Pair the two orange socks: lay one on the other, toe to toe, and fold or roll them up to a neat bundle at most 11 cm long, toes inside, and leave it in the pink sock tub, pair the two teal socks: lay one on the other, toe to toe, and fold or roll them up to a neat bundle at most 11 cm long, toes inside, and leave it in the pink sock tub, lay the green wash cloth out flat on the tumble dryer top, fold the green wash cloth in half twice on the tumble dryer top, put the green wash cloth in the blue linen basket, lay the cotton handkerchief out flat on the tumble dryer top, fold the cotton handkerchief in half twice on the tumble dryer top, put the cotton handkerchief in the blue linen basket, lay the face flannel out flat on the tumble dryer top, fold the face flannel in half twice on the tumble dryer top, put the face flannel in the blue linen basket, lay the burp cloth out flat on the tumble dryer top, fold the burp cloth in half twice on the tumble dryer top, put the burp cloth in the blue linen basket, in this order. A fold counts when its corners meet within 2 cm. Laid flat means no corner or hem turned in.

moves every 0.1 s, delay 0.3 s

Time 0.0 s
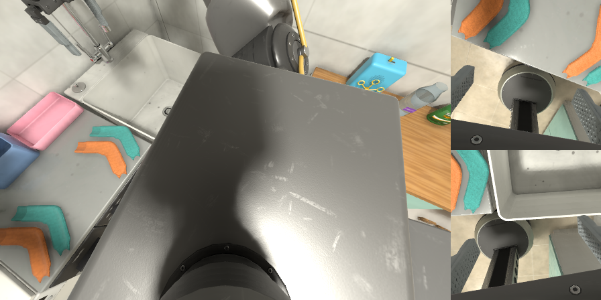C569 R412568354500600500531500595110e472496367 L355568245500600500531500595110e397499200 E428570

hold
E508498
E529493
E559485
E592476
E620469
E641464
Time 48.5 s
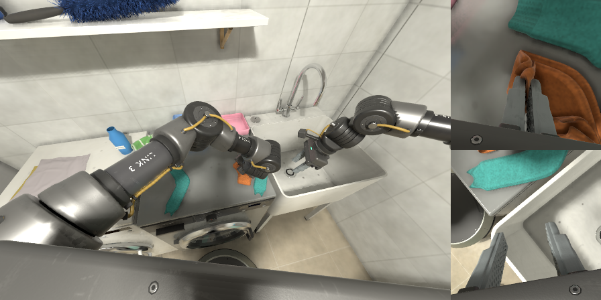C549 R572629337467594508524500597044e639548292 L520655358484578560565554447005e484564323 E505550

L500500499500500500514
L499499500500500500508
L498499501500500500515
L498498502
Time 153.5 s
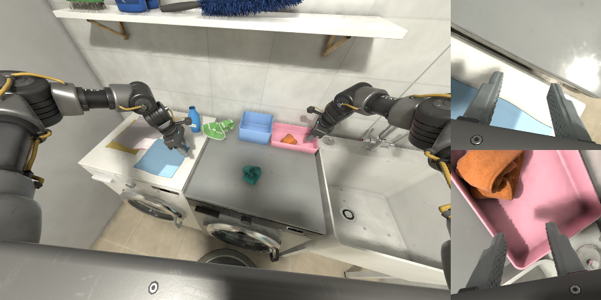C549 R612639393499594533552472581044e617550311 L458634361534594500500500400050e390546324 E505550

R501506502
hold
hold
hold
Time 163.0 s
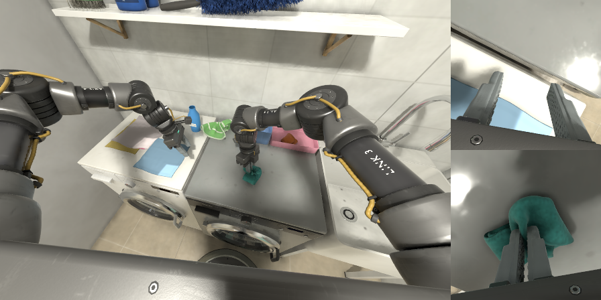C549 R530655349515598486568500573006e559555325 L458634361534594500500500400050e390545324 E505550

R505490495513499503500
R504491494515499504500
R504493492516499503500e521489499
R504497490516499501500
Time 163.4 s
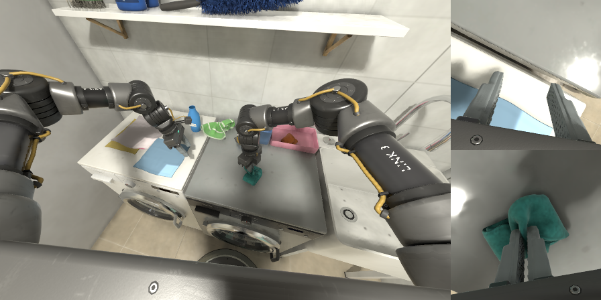C549 R531652348513599498568493573006e566551325 L458634361534594500500500400050e390545324 E505550

R504499488515499500507
R503501488515499499500
R501499489515499498500
R499501489515499497500
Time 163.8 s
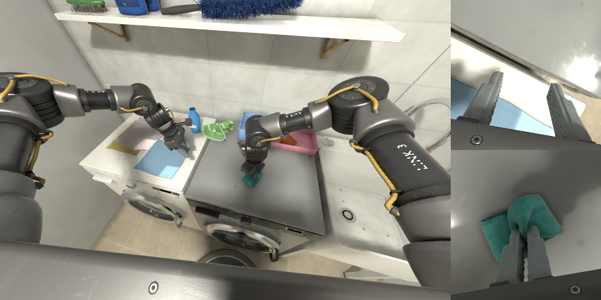C549 R533653344510597521567478571006e575550325 L458636361534594500500500400050e390547324 E505550

R498503490514500496500
R497505491513500496500e463509501
R498505494509500497500
R499503496506500498500
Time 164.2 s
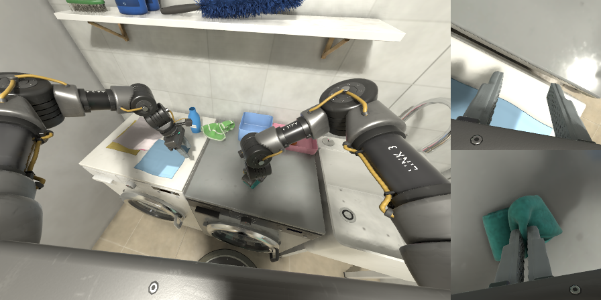C549 R533653339512590541565462565006e571551325 L458636361534594500500500400050e390547324 E505550

hold
hold
hold
hold
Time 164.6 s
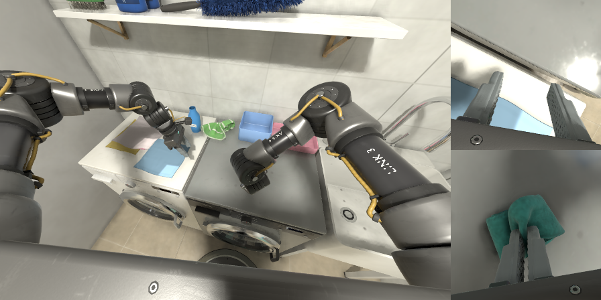C549 R532653337515584552564452560006e560553325 L458635361534594500500500400050e391546324 E505550

R500500498e496497500
R501499496501500499500e489495499
R501499493e485494500
R502499491501501499500e484495499
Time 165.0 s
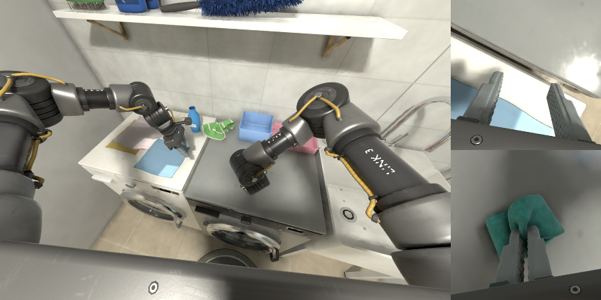C549 R532653337515584552564452560006e559553325 L458635361534594500500500400050e390546324 E505550

R500502490501501499500
R499505492
R498506495501500499500e494512499
R499505497e501514500
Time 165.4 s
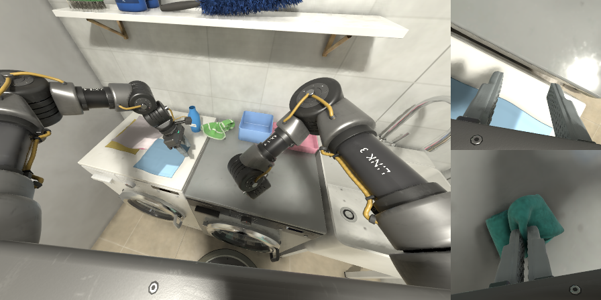C549 R533652334516583553564450559006e554551324 L458634361534594500500500400050e390546324 E505550

Re503510500
hold
hold
hold
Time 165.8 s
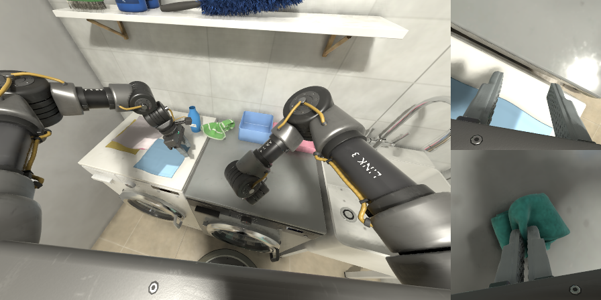C549 R532655332517583554563449558006e552555324 L458634361534594500500500400050e390546324 E505550

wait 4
R501500501500500500515
R501499501500500500512e498496500
R501498501 Le500501500
R502498501500500500517
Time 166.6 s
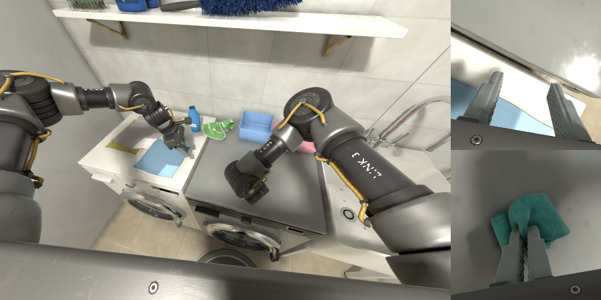C549 R532654332517583554563449558006e552556324 L458634361534594500500500400050e390546324 E505550

R502498502
R503500501500500500510
R502498502
R502498502
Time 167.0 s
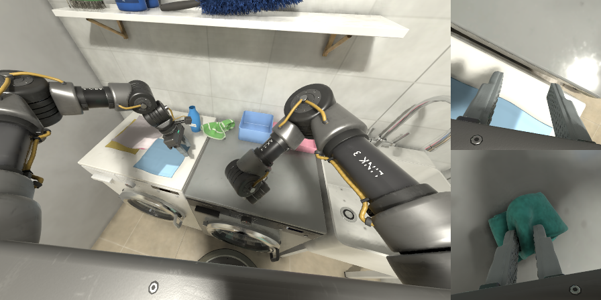C549 R533654332517582554563449558018e552554324 L458634362534594500500500400050e390546324 E505550

R500499500499500501500
R498499497496498503500
R495500494493496505500
R493500493490495508500
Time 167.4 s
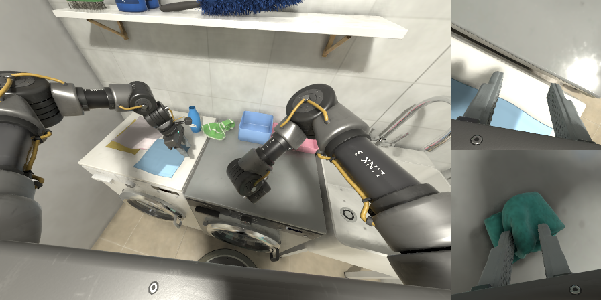C549 R534653333517582554563449558028e553554324 L458634361534594500500500400050e390546324 E505550

R491501491488494509500
R490500490488493510500
R491500490488493510500
R492498491488493509500
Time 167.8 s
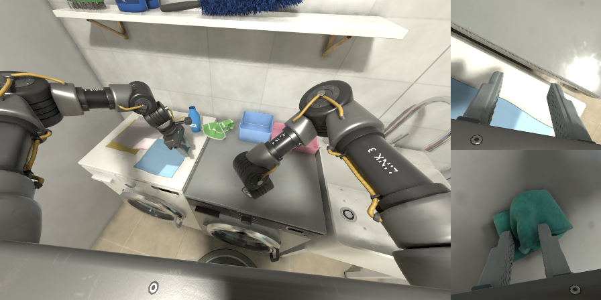C549 R532653331509588547564459565028e563552325 L458634361534594500500500400050e390546324 E505550

R495492494489493508500
R499485497491494506504
R502481499493496505500
R503481499495496504529
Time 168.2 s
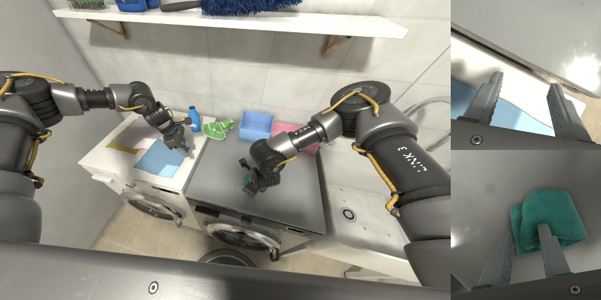C549 R528653327493595531561479577028e580552324 L458634361534594500500500400050e390546324 E505550

R504484501496495502500
R506487504496495501538e513484495
R509488508496495500500e512485495
R511489510496495500532
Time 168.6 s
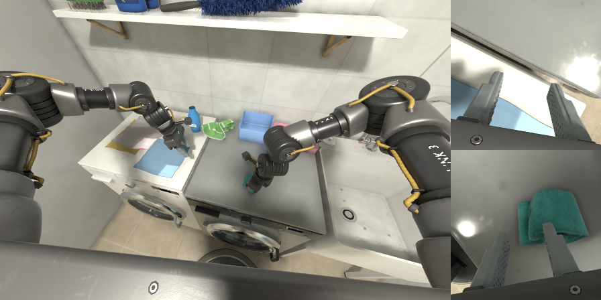C549 R528646327484597520556492583045e591547322 L458634361534594500500500400050e390546324 E505550

R512490510497496500500
R511492510498496500513
R509493508498497500500
R506496505
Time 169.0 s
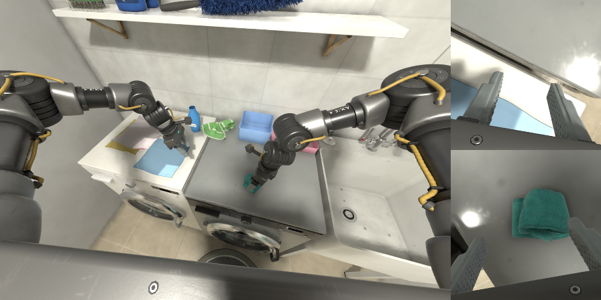C549 R532641329482598513549497587097e597542320 L458634361534594500500500400050e390546324 E505550

R503498502499499500500
hold
hold
hold
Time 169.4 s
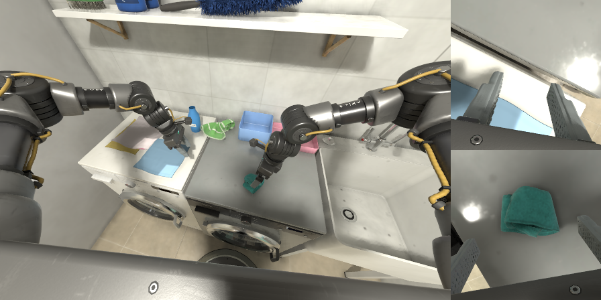C549 R535638333482598510546500589110e601540318 L458634361534594500500500400050e390546324 E505550

R499502500500502499500
R499505500499505498500
R498511501498509497500
R498516502497512496500
R498520501497514495500
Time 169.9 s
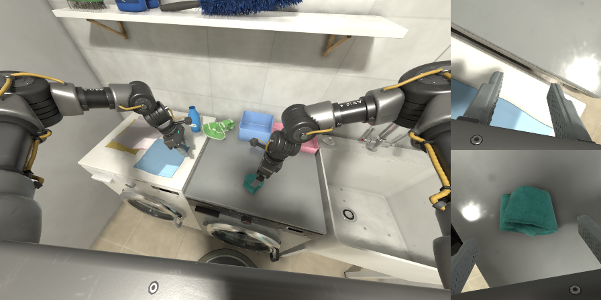C549 R536638333482598509546500589110e601540318 L458634361534594500500500400050e390546324 E505550

R498522501497513495500
R498525501498508497500
R498526501
R499527500e494517502
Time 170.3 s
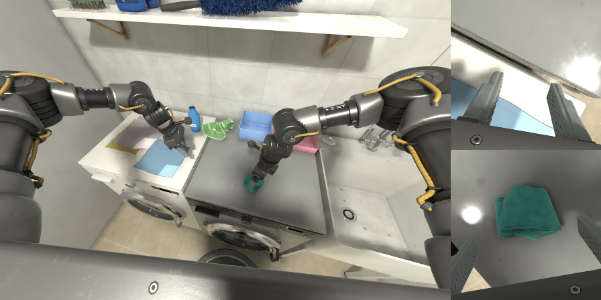C549 R535644333489599508560500580110e594544321 L458634361534594500500500400050e390546324 E505550

R499525499
R499518500
R499512500
hold
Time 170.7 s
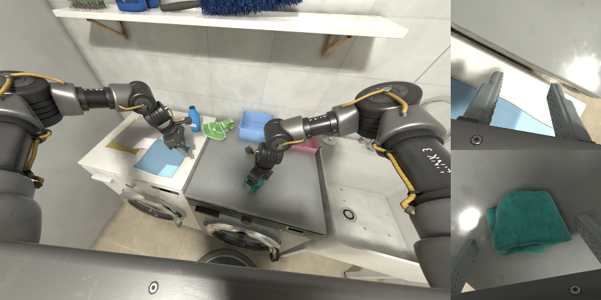C549 R534655334492600506565500576110e590552322 L458634361534594500500500400050e390546324 E505550

R500502499
hold
hold
R500499500500500500493
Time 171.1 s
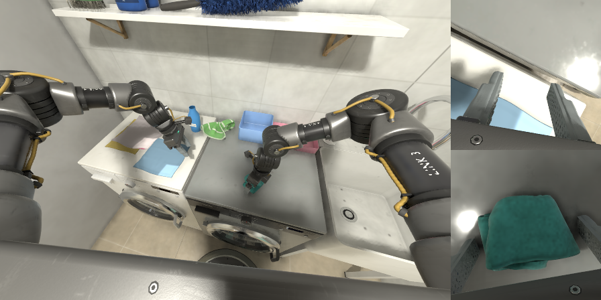C549 R534661334492599507565500576110e589556322 L458634361534594500500500400050e390546324 E505550

hold
hold
hold
R500500500500500500492
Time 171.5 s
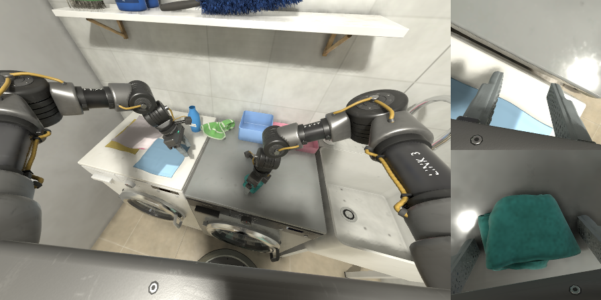C549 R534661334492599507565500576107e589556323 L458634361534594500500500400050e390546324 E505550

hold
R500500500500500500493
hold
R500500500500500500490
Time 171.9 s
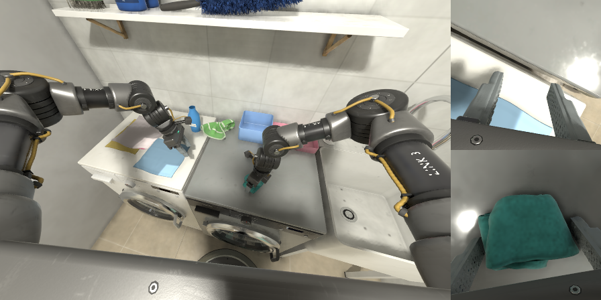C549 R534661334492599507565500576095e589556323 L458634361534594500500500400050e390546324 E505550

R500500500500500500490
hold
hold
R500499499500500500492
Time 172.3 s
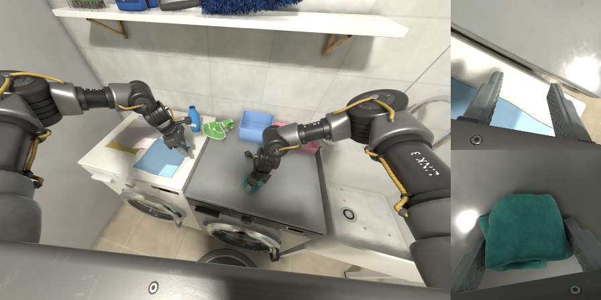C549 R534661334492599507565500576078e589556323 L458634361534594500500500400050e390546324 E505550

hold
R500500500
hold
R500500500500500500503
R500500500500500500493
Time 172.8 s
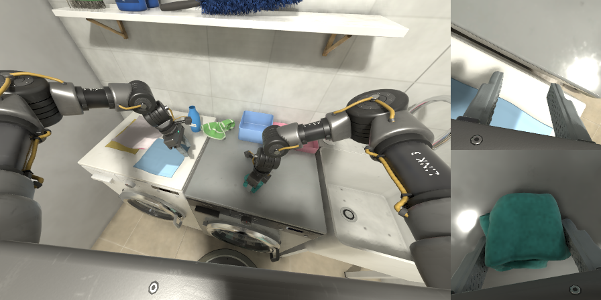C549 R534660334492599507565500576070e589556323 L458634361534594500500500400050e390546324 E505550

hold
R500500500500500500490
hold
R500499500500500500492
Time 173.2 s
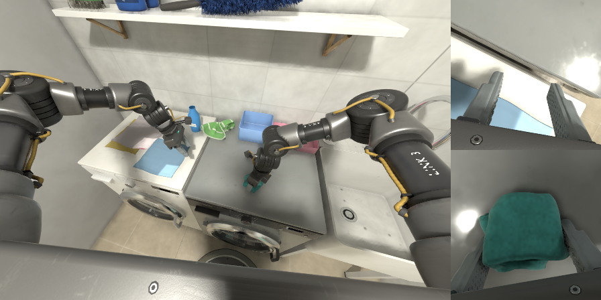C549 R534661334492599507565500576073e589556323 L458634361534594500500500400050e390546324 E505550

hold
R500500500500500500503
hold
R500500499500500500490
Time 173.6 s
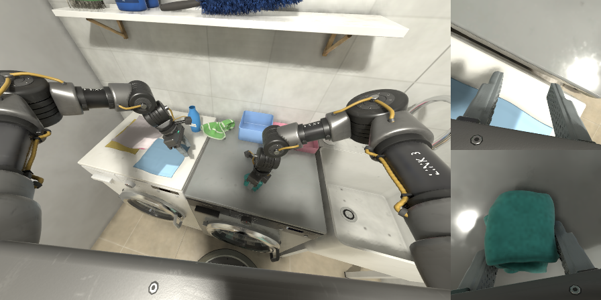C549 R534660334492599507565500576055e589556323 L458634361534594500500500400050e390546324 E505550

R500500499500500500490
R500500500500500500490
hold
hold
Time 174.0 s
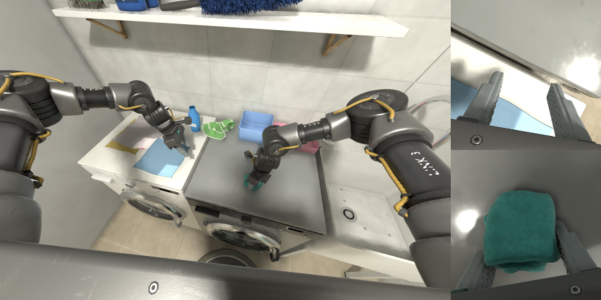C549 R534660334492599506565500576058e589556323 L458634361534594500500500400050e390546324 E505550

hold
R500499500500500500492
hold
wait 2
R500500499500500500493
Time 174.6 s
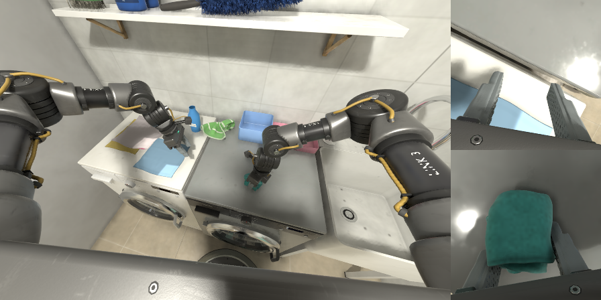C549 R534660334492599506565500576048e589556323 L458634361534594500500500400050e390546324 E505550

hold
hold
hold
R500500500500500500492
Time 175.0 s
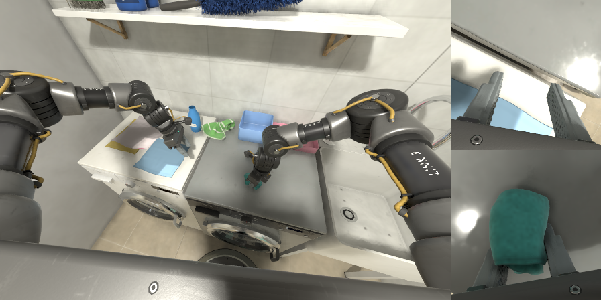C549 R534660334492599506565500576034e589556323 L458634361534594500500500400050e390546324 E505550

hold
hold
hold
hold
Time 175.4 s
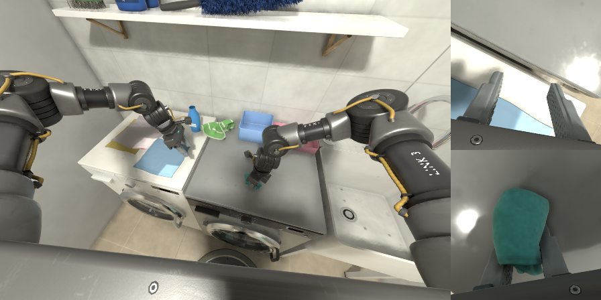C549 R534660334492600506565500576026e589556323 L458634361534594500500500400050e390546324 E505550

hold
R501498500500500500505
R501495501
R502491501
R502488501500500500495
R503486502
R503485503
R503486502
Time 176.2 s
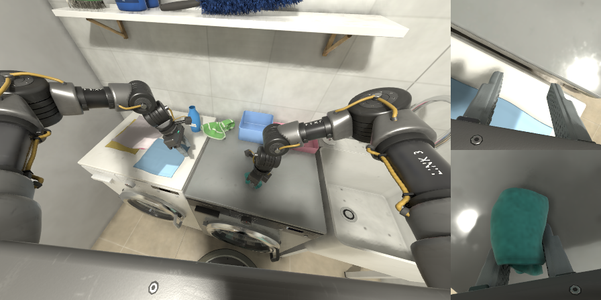C549 R534658334492599506565500576031e589554322 L458634361534594500500500400050e390546324 E505550

R502487501
R502490501
R501493501
hold
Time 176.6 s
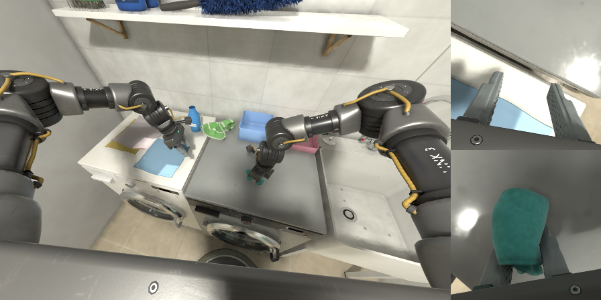C549 R535652335492599506565500576027e591550322 L458634361534594500500500400050e390546324 E505550

R500499500500500500504
hold
hold
R501500500500500500496
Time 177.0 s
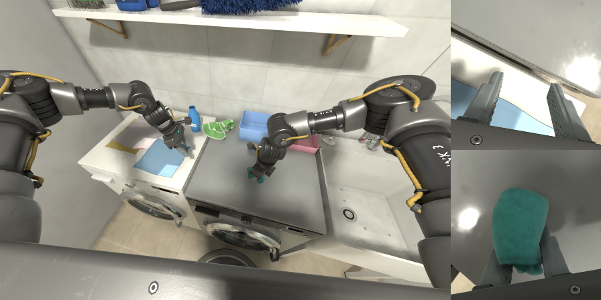C549 R536649335492599506565500576027e592547322 L458634361534594500500500400050e390546324 E505550

hold
hold
hold
R502496501501500499500
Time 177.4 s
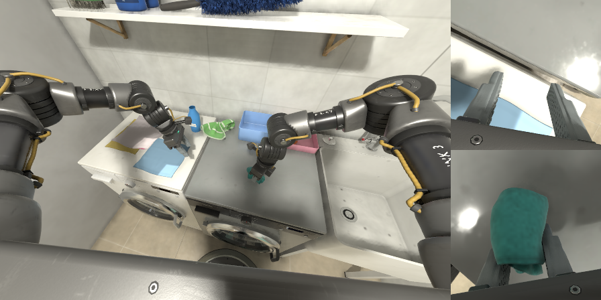C549 R536649335492599506565500576031e592548322 L458634361534594500500500400050e390546324 E505550

R504493503502500499500
R510490507502500499500e504488498
R517489510502499498504
R521489513503499498500
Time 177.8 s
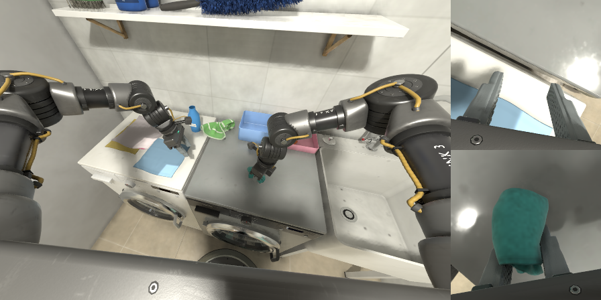C550 R536648336493599507565499576027e592547322 L458634361534594500500500400050e390546324 E505550

R522490514503499498500
R523491516502499498495
R523492516502499498500
R523494515502499498500
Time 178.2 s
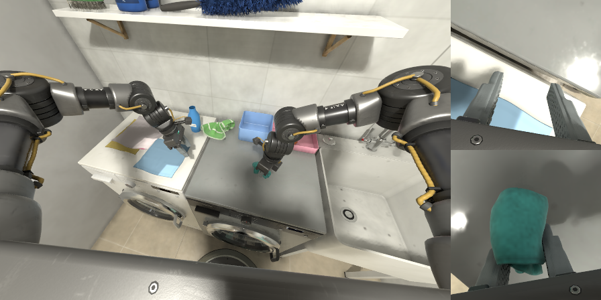C549 R543644340495599511564495576031e596543320 L458634361534594500500500400050e390546324 E505550

R523495516503499498500
R524495516503500498500
R524495516503500498500e509493495
R524496516503499498500
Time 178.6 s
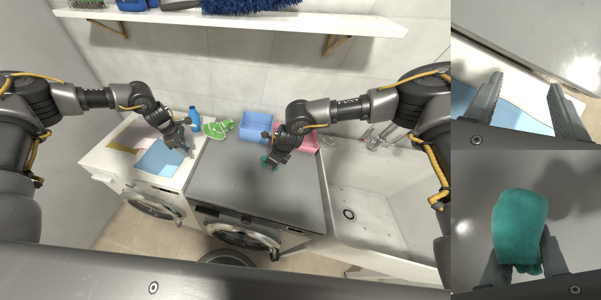C549 R553641347498599514563491577027e601540318 L458634361534594500500500400050e390546324 E505550

R523497515503499498504
R523497515502499498500
R524496515502500498500e513504494
R524497516502500498496e514508494
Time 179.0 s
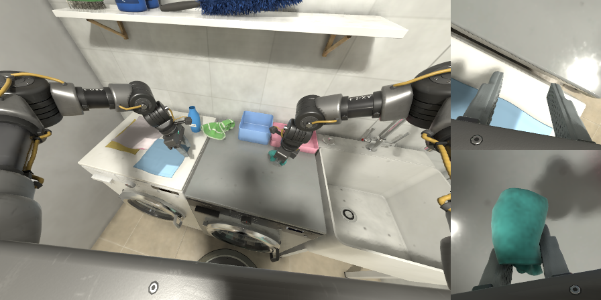C549 R563640354500598518562486577027e606538315 L458634361534594500500500400050e390546324 E505550

R524498516502500498500
R523498515503499498500
R523497515
R523497516502499499500
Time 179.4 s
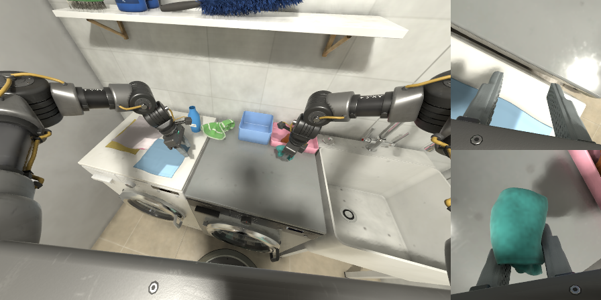C549 R573639361503598521561482577027e611539313 L458634361534594500500500400050e390546324 E505550

R523497517502500498500
R524498517503500498500
R523498517503499498504
R522498517503499498500e506507497
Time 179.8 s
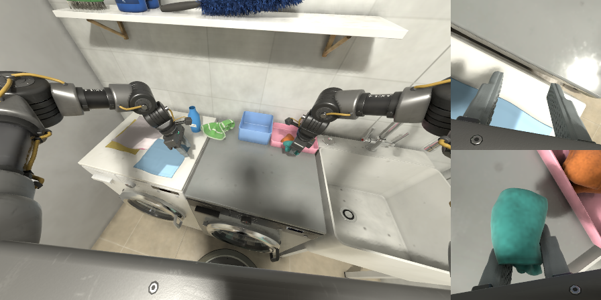C549 R583638367504597524560479577027e615540311 L458634361534594500500500400050e390546324 E505550

R522498518503499498497
R522499519503500498500
R520500520503500497495 L500500500
R519500520503499497500
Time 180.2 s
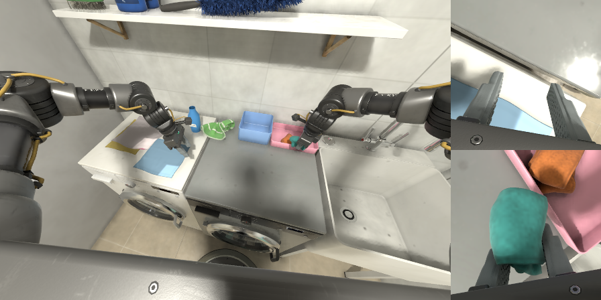C549 R592637375507596527558474577031e617541310 L458634361534594500500500400050e390546324 E505550

R519500521504499498500
R519501522504500498500
R519502522503500498500
R518502522504499498500
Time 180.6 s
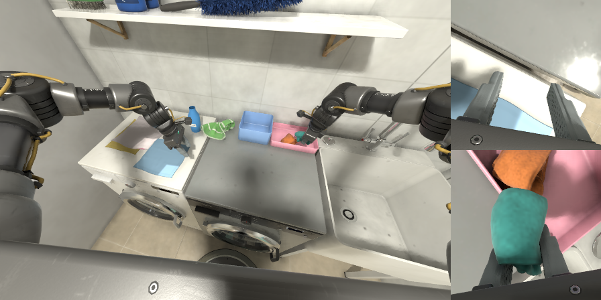C549 R601637383510595531556469577026e616543311 L458634361534594500500500400050e390546324 E505550

R517503522504499497505
R515505523505499497500
R514508522505500497500
R512513520
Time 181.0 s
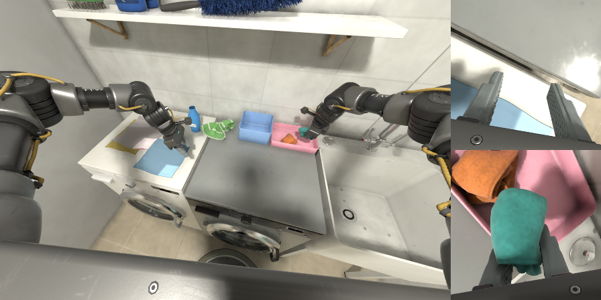C549 R609638393512592536555463575026e614547313 L458634361534594500500500400050e390546324 E505550

R508520516501500499495
R505524513
R504526511
R504526509
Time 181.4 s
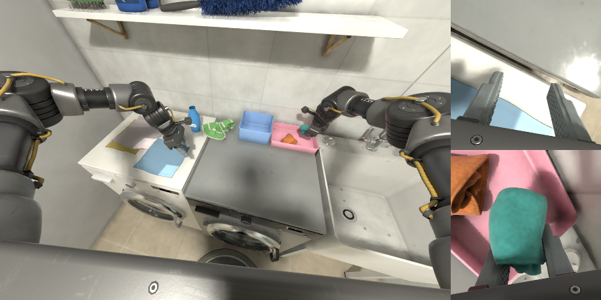C549 R615642402515590540553458574032e608553316 L458634361534594500500500400050e390546324 E505550

R503524507
R501518505
R500511503
R500504502
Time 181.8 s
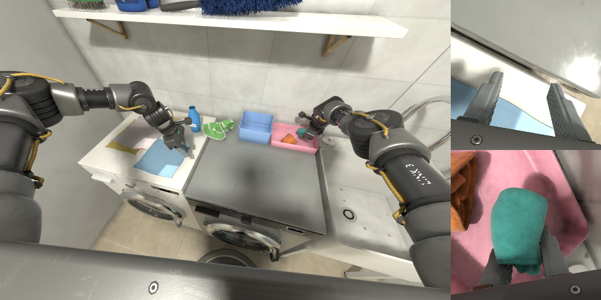C549 R616653406515590540553459574027e596567319 L458634361534594500500500400050e390546324 E505550

R500501501501500500504
hold
hold
hold
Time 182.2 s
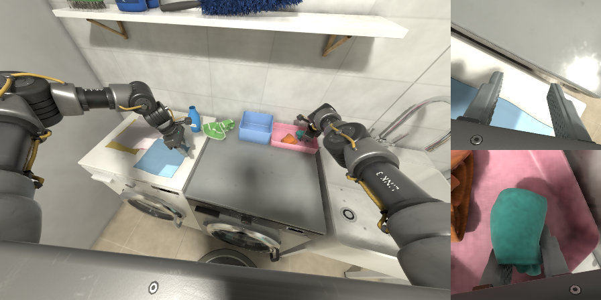C549 R617657407515590540553458574027e587577319 L458634361534594500500500400050e390546324 E505550

R500500500500500500496
hold
hold
R500499498500500500509
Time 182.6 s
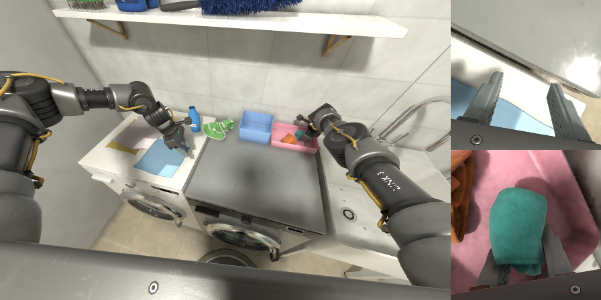C549 R616657407515590541553458574031e587577319 L458634361534594500500500400050e390546324 E505550

R498498496500500500518
R498497495
R497497496500500500524
R497497496
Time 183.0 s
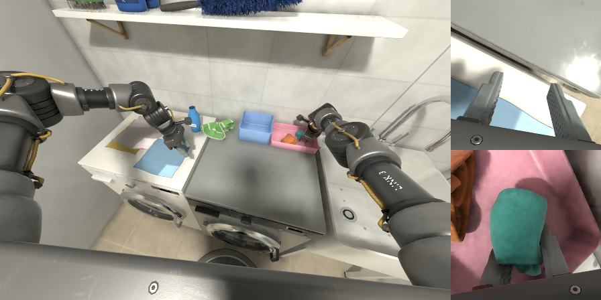C549 R616657407515590541553458574027e587577319 L458634361534594500500500400050e390546324 E505550

R497497496499500500509
R497496496
R497497496500500500509
R498497496
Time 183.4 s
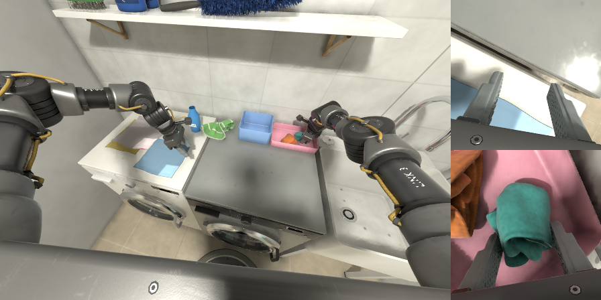C549 R615656405515590541553458573061e594571319 L458634361534594500500500400050e390546324 E505550

R497498496
hold
R499499499
hold
